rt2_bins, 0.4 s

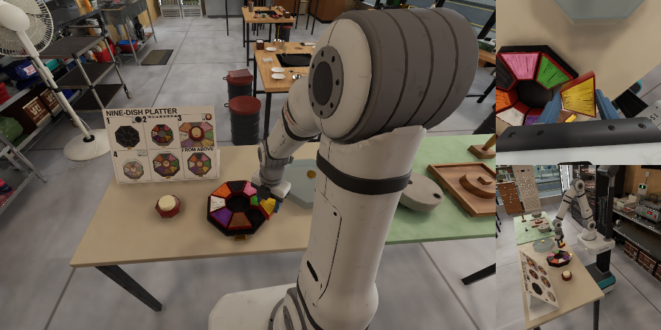R 402 14 896, -1 0 -100, -69 -72 1, 55. Base. Camera 4 139 1486, 70 -10 -70, -14 -99 0

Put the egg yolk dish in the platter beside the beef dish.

0 133 158 116 128 128 119 150 128 128 128
